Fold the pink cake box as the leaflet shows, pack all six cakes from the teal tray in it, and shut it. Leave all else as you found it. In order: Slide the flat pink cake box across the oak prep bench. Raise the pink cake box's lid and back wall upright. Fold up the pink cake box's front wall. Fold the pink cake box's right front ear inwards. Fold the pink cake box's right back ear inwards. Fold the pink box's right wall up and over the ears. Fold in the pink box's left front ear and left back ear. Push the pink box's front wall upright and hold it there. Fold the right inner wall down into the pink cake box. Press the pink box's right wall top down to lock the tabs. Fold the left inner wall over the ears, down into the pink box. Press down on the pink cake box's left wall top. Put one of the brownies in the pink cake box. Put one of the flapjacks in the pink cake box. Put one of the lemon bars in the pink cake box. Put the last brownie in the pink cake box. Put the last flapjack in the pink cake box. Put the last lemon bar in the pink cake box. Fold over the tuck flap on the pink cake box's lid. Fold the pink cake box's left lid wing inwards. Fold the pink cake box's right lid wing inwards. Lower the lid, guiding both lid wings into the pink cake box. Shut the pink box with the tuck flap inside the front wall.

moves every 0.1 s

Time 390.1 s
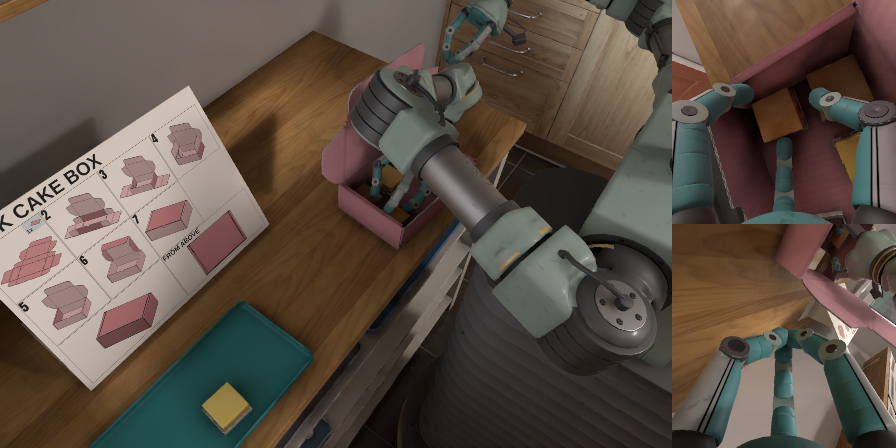C552 R564668496441558445457419460000t500497646i502507647m492504646e661639495 L528693417454574451427500568062t500535647i536480647m464480646e521619392

L504477498512500489500t500509500e474493478
L503474494515500486500i502498500
L502473490517500484500
L500472486517500483500
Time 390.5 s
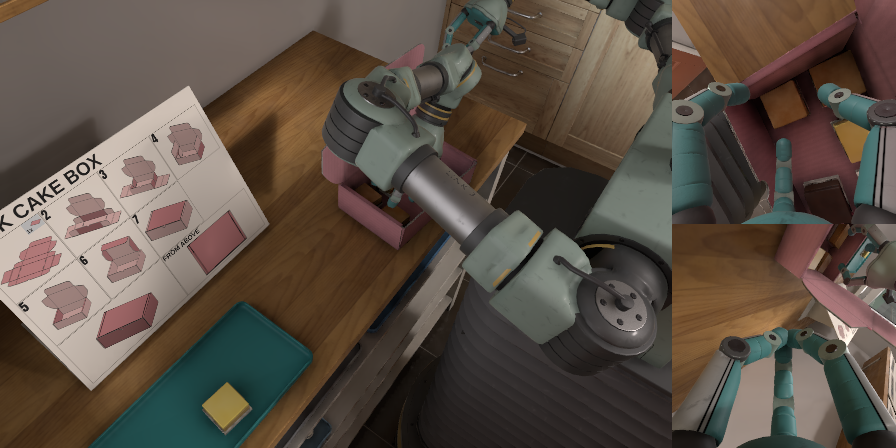C552 R564667496441558445457419460000t500497646i502507647m492504646e661639495 L530685416467588465427500569072t500544647i538478646m462478646e511616383

L494473481517500483500
L487474475517500484500
L479479467517500484500
L473484461516499485500
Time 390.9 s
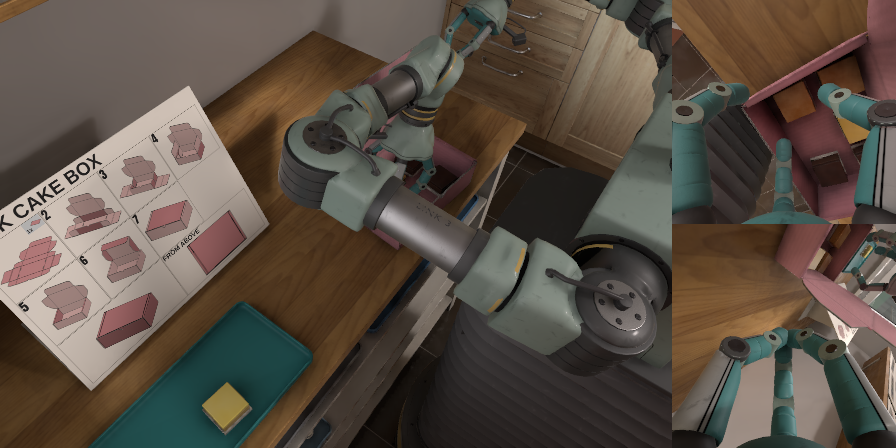C552 R564668496441558445457419460000t500497646i502507647m492504646e661639495 L526678409484597483427500569072t500544647i538478646m462478646e497616365

L468490455513499487500
L465495451510500490500
L462498447508500492500
L460500445507500493500
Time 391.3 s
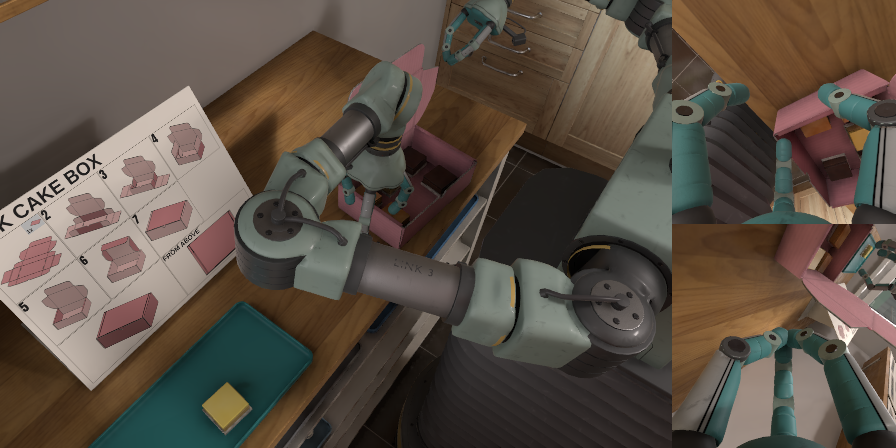C552 R564667496441558445457419460000t500497646i502507647m492504646e661639495 L516676396494600494427500568072t500544647i538478646m462478646e486621338

L460500445506500494500
L460501445504500496500
L461503444503500497500
L461505442501499499500
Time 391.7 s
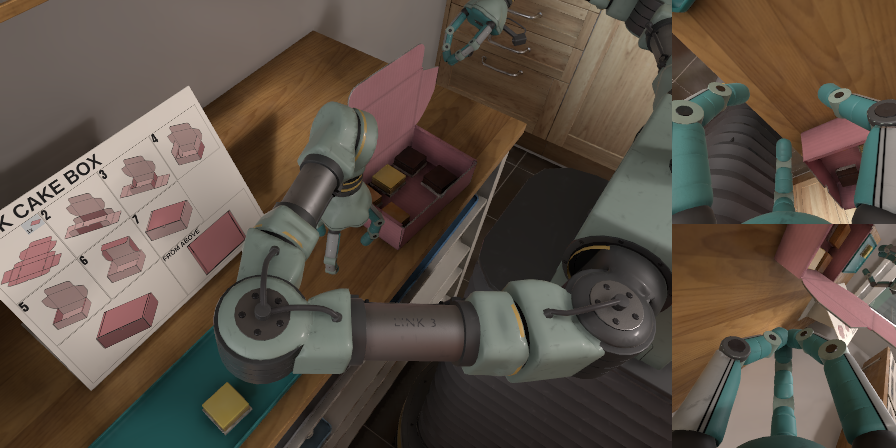C552 R564667496441558445457419460000t500497646i502507647m492504646e661639495 L502677377500600500427500568072t500544647i538478646m462478646e484624312

L460506441
L459507440
L459507441
L459508442
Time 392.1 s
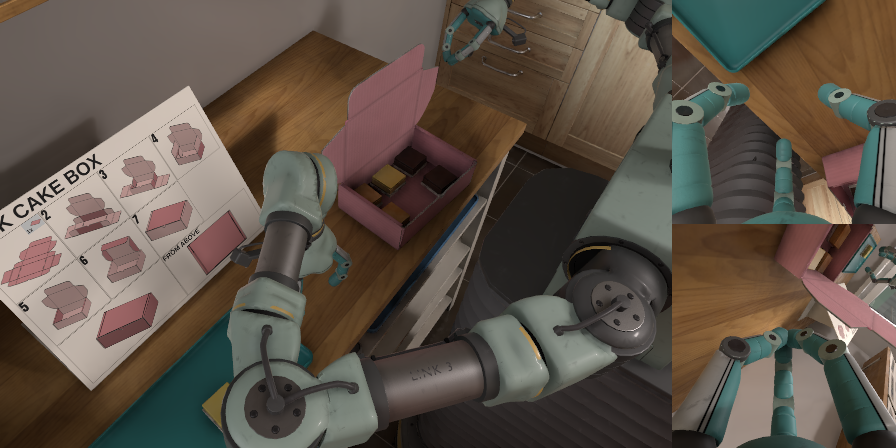C552 R564667496441558445457419460000t500497646i502507647m492504646e661639495 L489680358500600500427500568072t500544647i538478646m462478646e489626290

L461508446
L463508449500499500500
L464507453
L464506454
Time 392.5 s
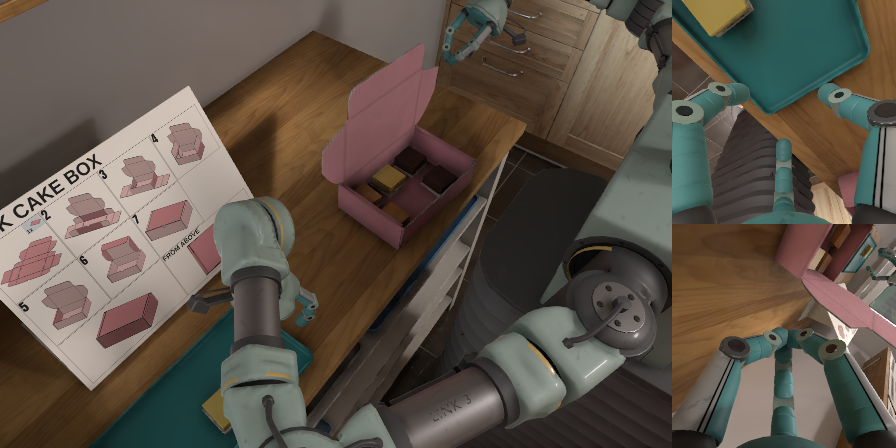C552 R564667496441559445457419460000t500497646i502507647m492504646e661639495 L477682342500600500426500567072t500544647i538478646m462478646e495628275

L464506455
L464506455
L466506457
L469508460
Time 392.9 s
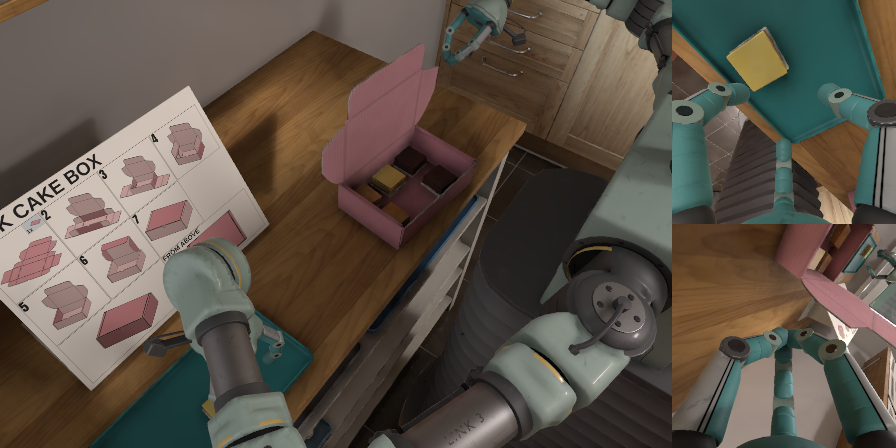C552 R564667496441559445457419460000t500497646i502507647m492504646e661639495 L466685327501600501426500567072t500544647i538478646m462478646e500629267

L477510469
L484513479
L492518488
L496522494500499501500
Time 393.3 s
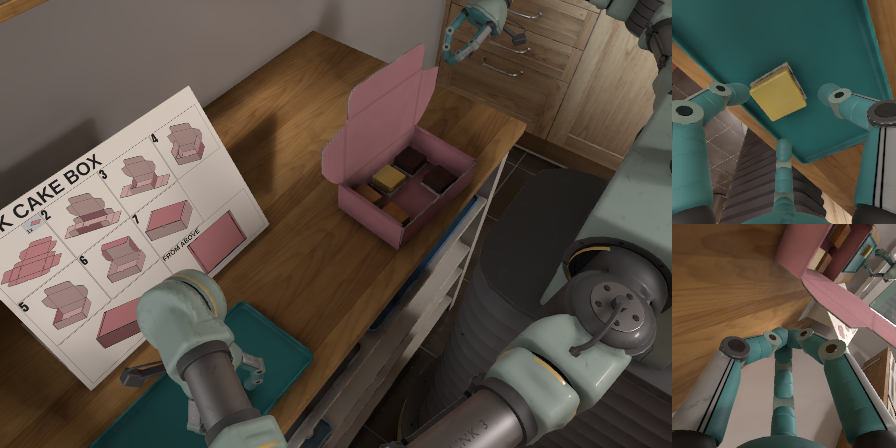C552 R564667496441559445457419460000t500497646i502507647m492504646e661639495 L460690321501600500426500567072t500544647i538478646m462478646e502631264

L499517498
L500510499
hold
hold
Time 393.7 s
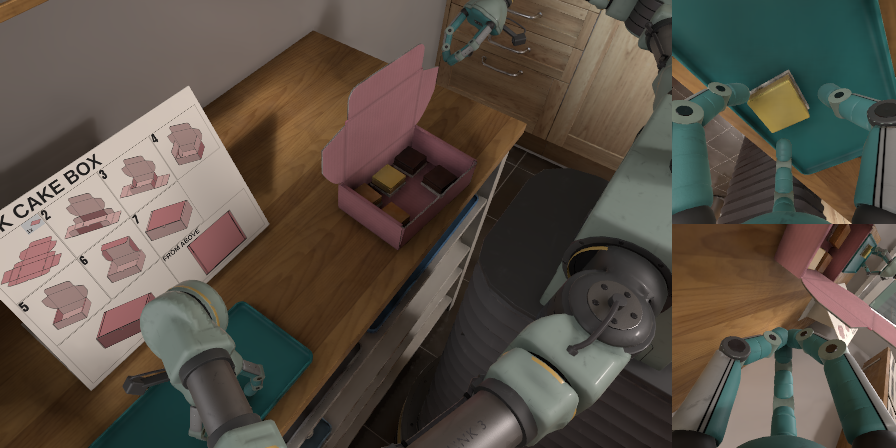C552 R564667496441559445457419460000t500497646i502507647m492504646e661639495 L460694320500600500425500567072t500544647i538478646m462478646e503632264

hold
hold
hold
hold
L501498501
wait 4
L501502499
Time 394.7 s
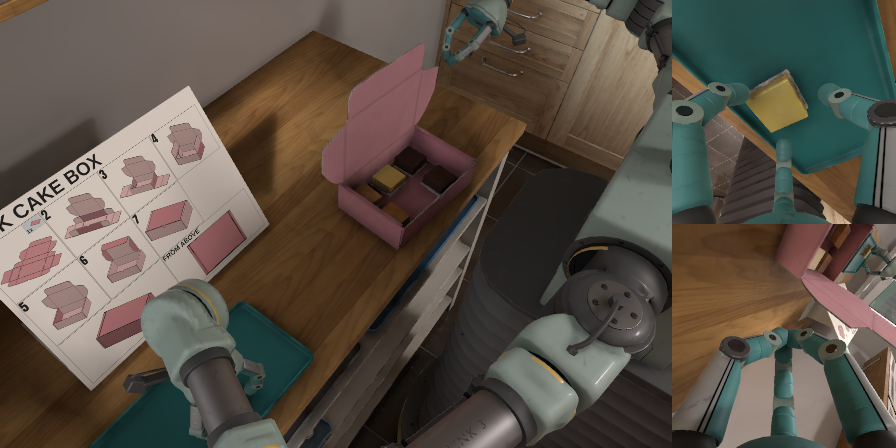C552 R564667496441559445457419460000t500497646i502507647m492504646e661639495 L460693321500600500425500567072t500544647i538478646m462478646e502632264

L502505498
L502510498
L502513498
L502511499
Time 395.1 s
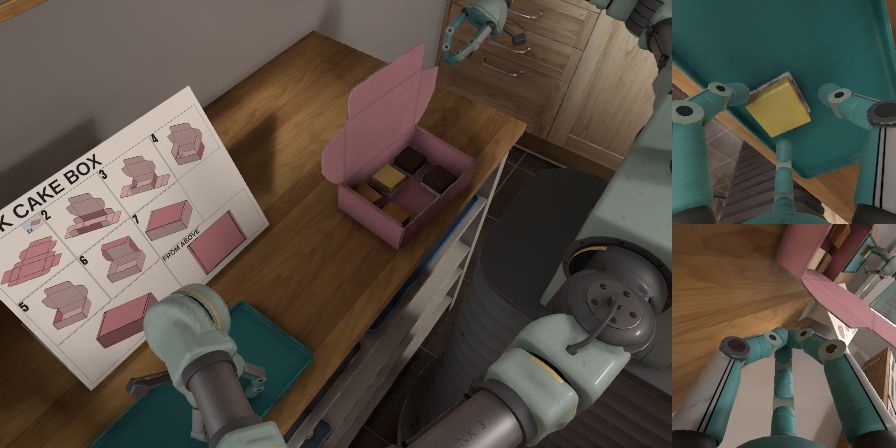C552 R564667496441559445457419460000t500497646i502507647m492504646e661639495 L460696320500600500425500567072t500544647i538478646m462478646e503633264

hold
hold
hold
hold
Lt500496500i497502500m503502500
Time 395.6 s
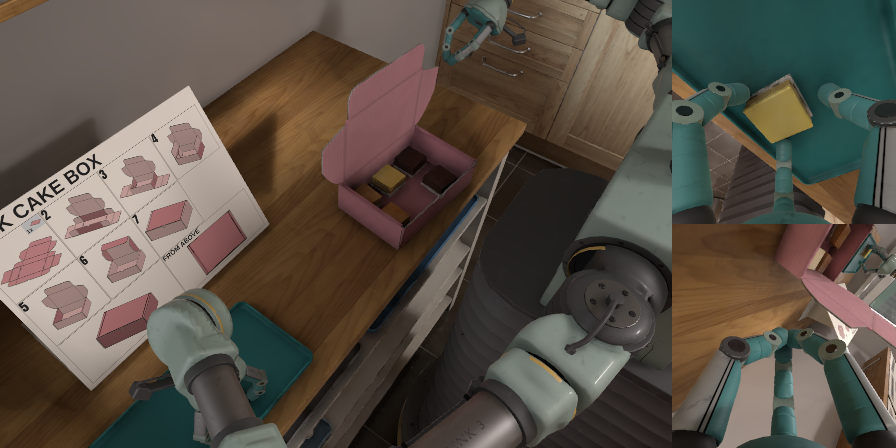C552 R564667496441559445457419460000t500497646i502507647m492504646e661639495 L460698320500600500425500567072t500544647i538478646m462478646e503633264

Lt500488500i490506500m510506500
Lt500488500i490506500
Lt500488500i490506500m510506500
Lt500488500i500499500m499499500
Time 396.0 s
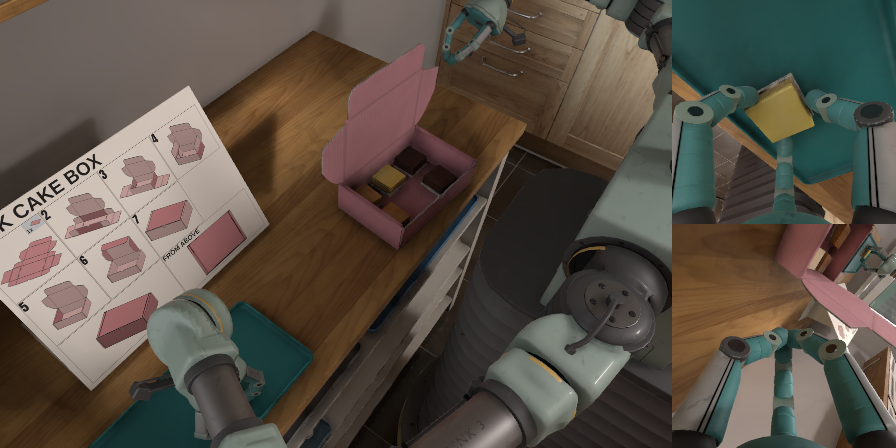C552 R564667496441559445457419460000t500497646i502507647m492504646e661639495 L460698320500600500425500567052t500530647i531483647m469483647e503633264

Lt500488500i501499500
Lt500500499i494502498m506502498
Lt500501498i489506497m512506497
Lt500502498i490505498m510505498
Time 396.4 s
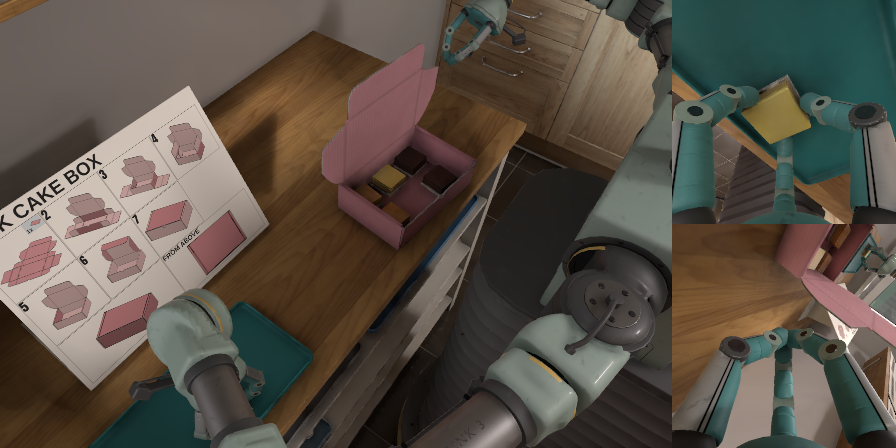C552 R564667496441559445457419460000t500497646i502507647m492504646e661639495 L460698320500600500425500567048t500526646i531484646m469484646e503633264

Lt500497499i489505498m511505498
hold
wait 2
L501493499
L501487500
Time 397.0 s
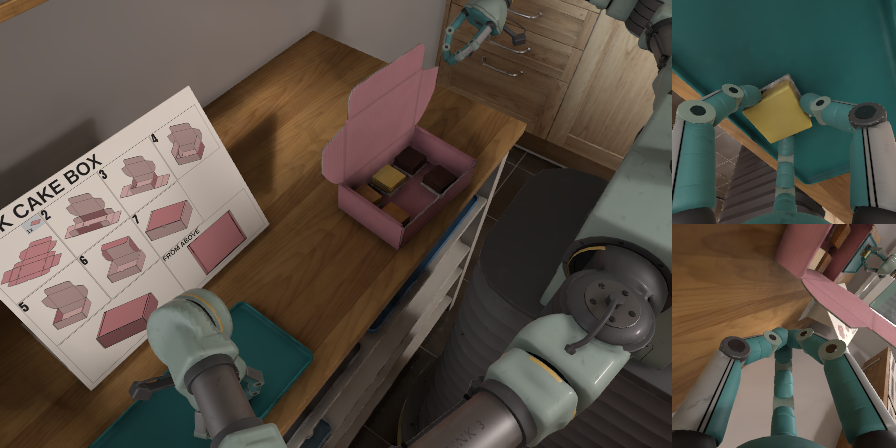C552 R564667496441559445457419460000t500497646i502507647m492504646e661639495 L460698320500600500425500567047t500526646i531485647m469485647e503633264

L502477503
L504470506i489503497
L509468511
L514470516
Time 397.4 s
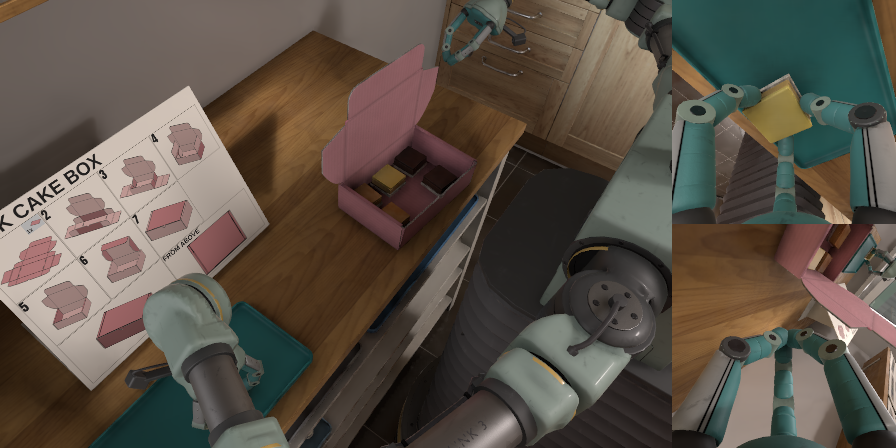C552 R564667496441559445457419460000t500497646i502507647m492504646e661639495 L461691321500600500425499566047t500525646i531485647m469485647e502632264

L521476525499501499500
L526480534
L531483542
L535484547e483490528
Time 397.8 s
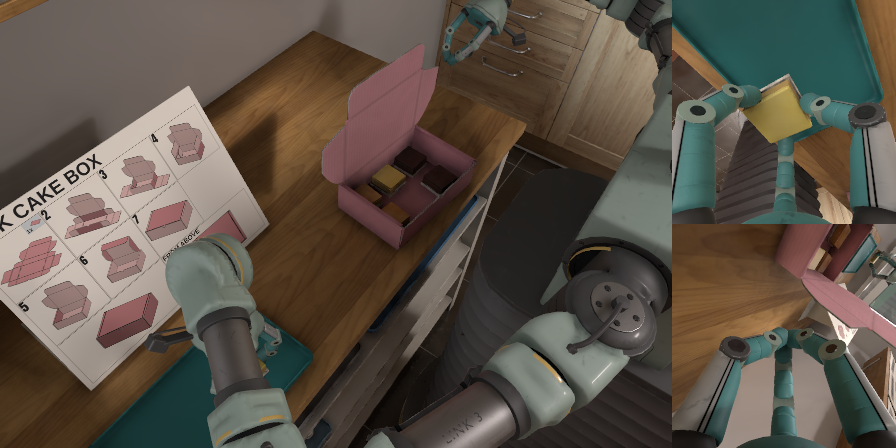C552 R564667496441559445457419460000t500497646i502507647m492504646e661639495 L468683332500600500426500567047t500525646i531485647m469485647e499629269

L538486549i489502497m511503497
L539488549
L539490550
L538491551501501500500
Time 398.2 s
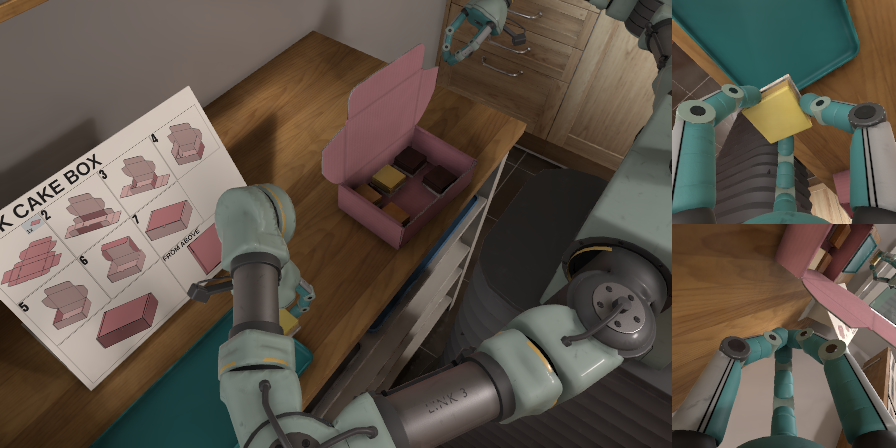C552 R564667496441559445457419460000t500497646i502507647m492504646e661640495 L478680346500600499426500567047t500525646i531485647m469485647e493627279

L539492552m511502497
L541493551
L542493552
L543494552
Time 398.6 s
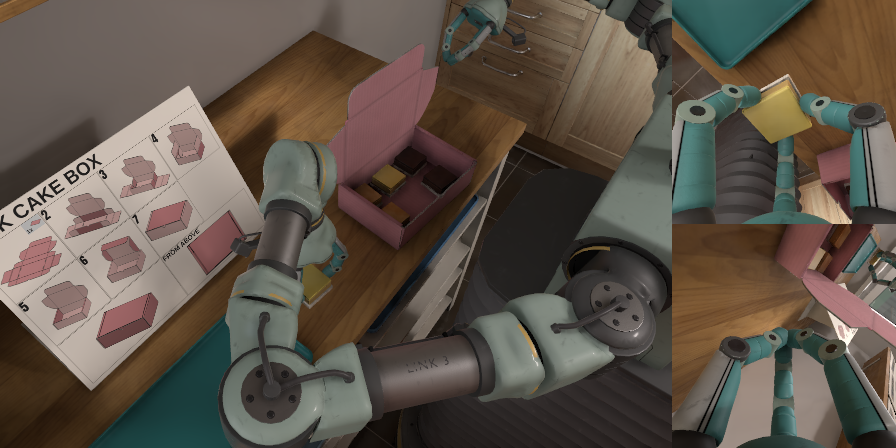C552 R564667496441559445457419460000t500497646i502507647m492504646e661640495 L491678363500600500426500568047t500525646i531485647m469485647e487625295

L543495553
L544496553
L543498552
L543499551500501500500
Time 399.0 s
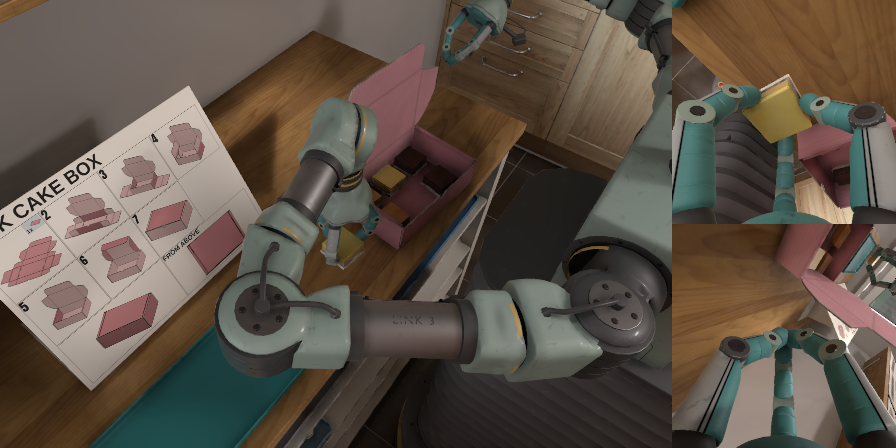C552 R564667496441559445457419460000t500497646i502507647m492504646e661640495 L506676383500600500426500568047t500525646i531485647m469485647e484625317

L542499550
L541498549i488502497
L541499548
L540500548
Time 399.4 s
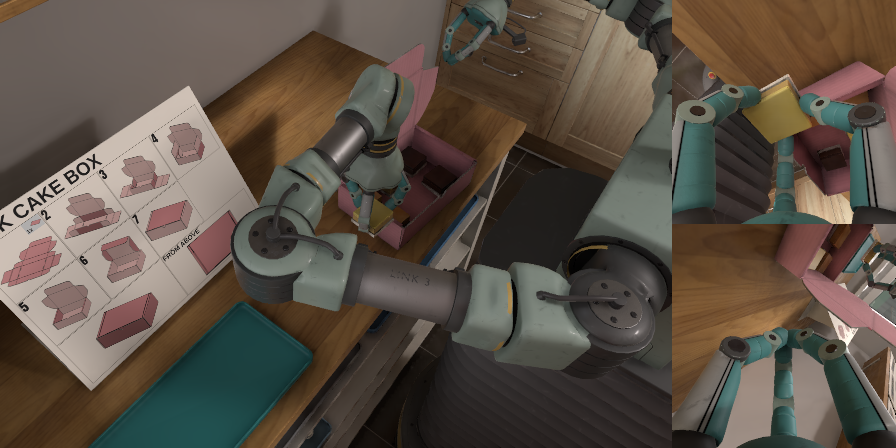C552 R564668496441559445457419460000t500497646i502507647m492504646e661640495 L519676399500600499427500568047t500525646i531485647m469485647e486625338

L540500545
L539499543m512502497
L536500540
L533502537
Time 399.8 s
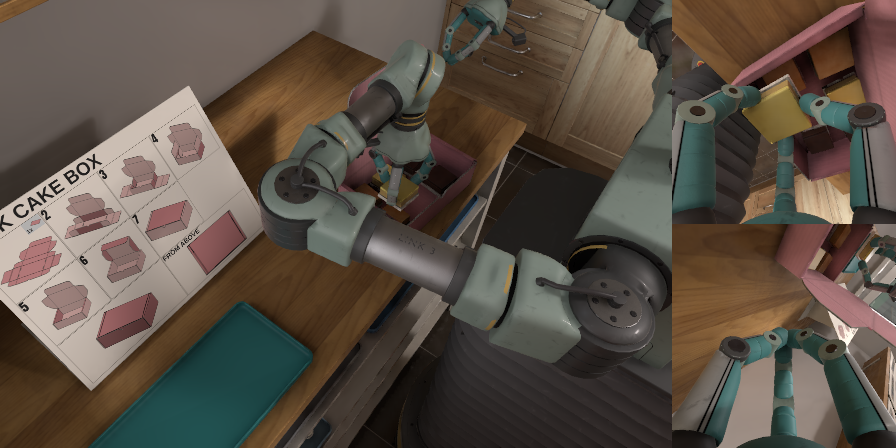C552 R564668496441558445457419460000t500497646i502507647m492504646e661640495 L531677414500600499427500568047t500525646i531485647m469485647e492625357

L530509533
L526516528
L520521519
L513523511
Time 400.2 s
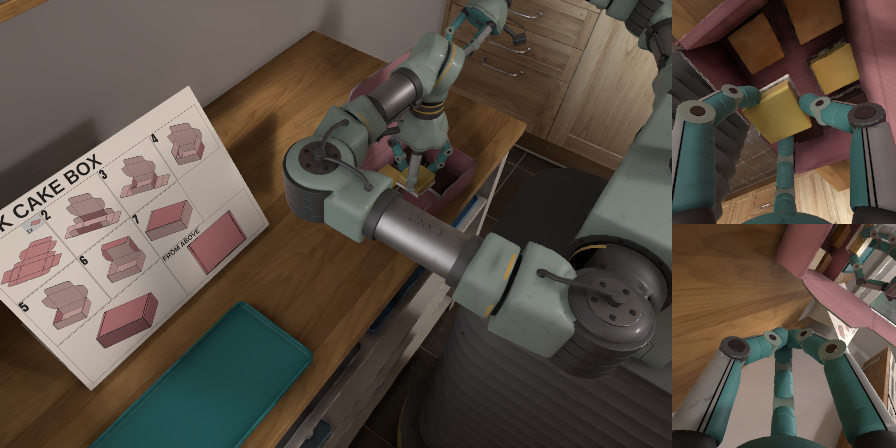C552 R564668496441558445457419460000t500497646i502507647m492504646e661640495 L539681425500600499427500568047t500525646i531485647m469485647e498628369

L507525504
L504525501
L502518499
hold
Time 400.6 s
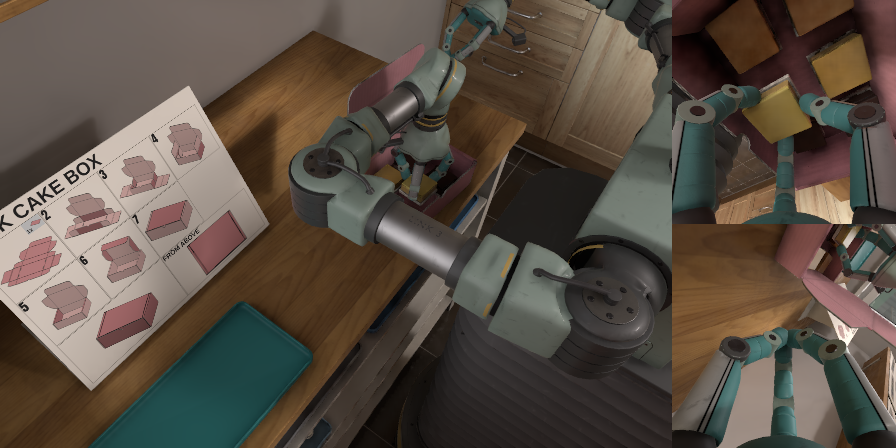C552 R564667496441559445457419460000t500497646i502507647m492504646e661640495 L541688426500600499427500568047t500525646i531485647m469485647e499633370

hold
L501500498
Lm512501497
hold
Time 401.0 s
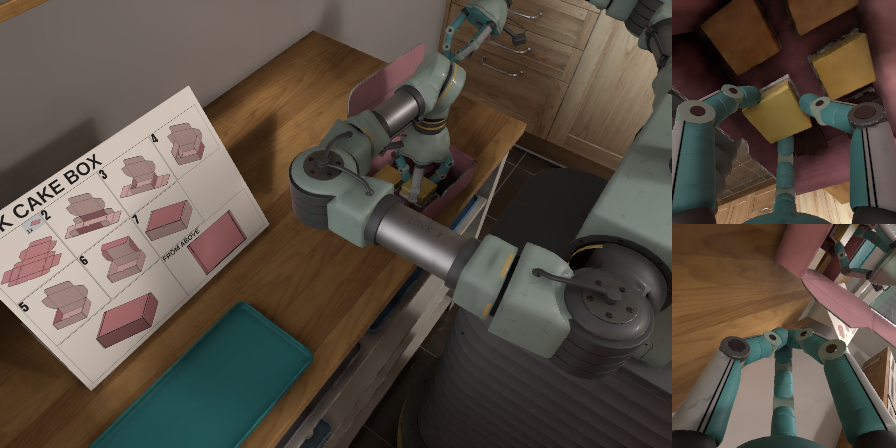C552 R564667496441558445457419460000t500497646i502507647m492504646e661640495 L541690426500600500427500568047t500525646i531485647m469484647e499634370

L500502498
L501507498
L501512498
L502514498
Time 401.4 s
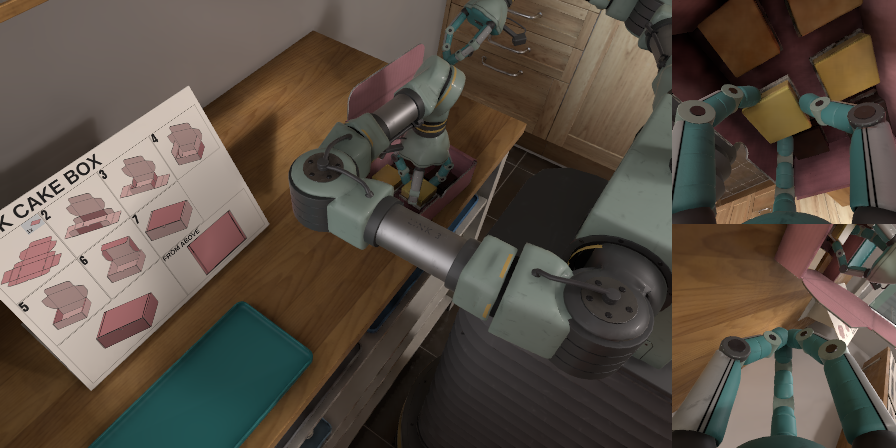C552 R564667496441558445457419460000t500497646i502507647m492504646e661640495 L541692426500600500427500568047t500525646i531485647m469484647e499636370

L502514498t500499499
L501513498
L500511498
L500508498t500499500m512502497
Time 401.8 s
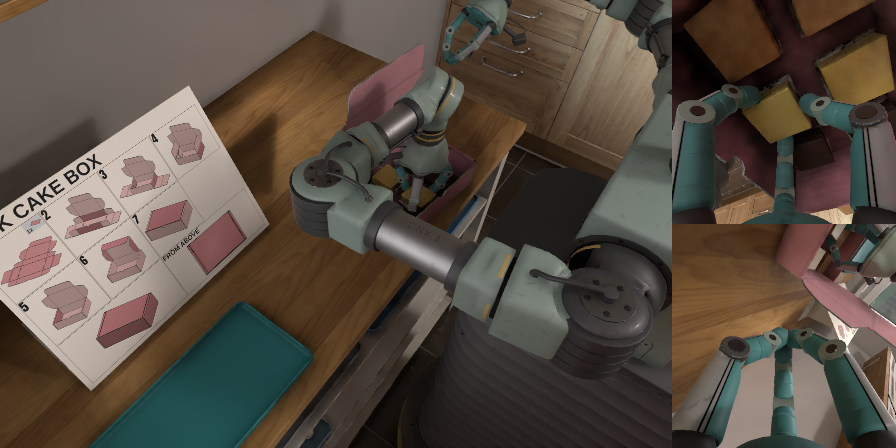C552 R564668496441558445457419460000t500497646i502507647m492504646e661640495 L542697426500600500427500568047t500525645i531485647m469484647e499639370

L501506498
hold
hold
hold
Lt500502499i503498500m497498500
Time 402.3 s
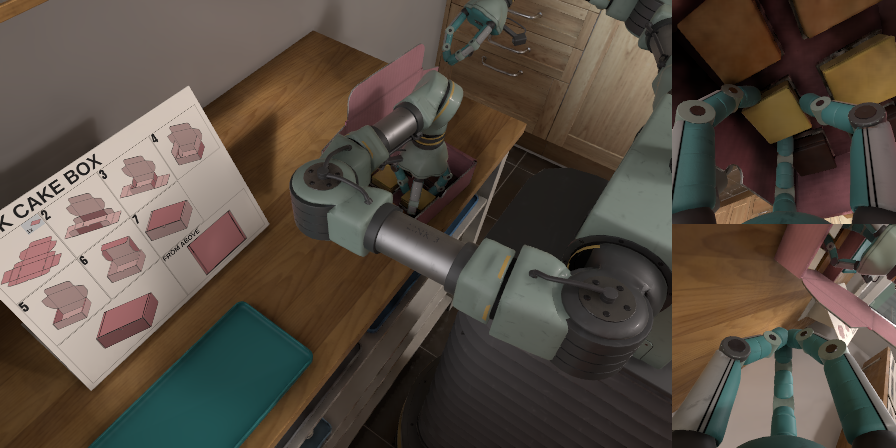C552 R564667496441558445457419460000t500497646i502507647m492504646e661640495 L542699426500600500427500568047t500525646i531485647m469484646e499640370

hold
Lt500502499
Lt500504500i503497500m497498500
Lt500504501m499499500
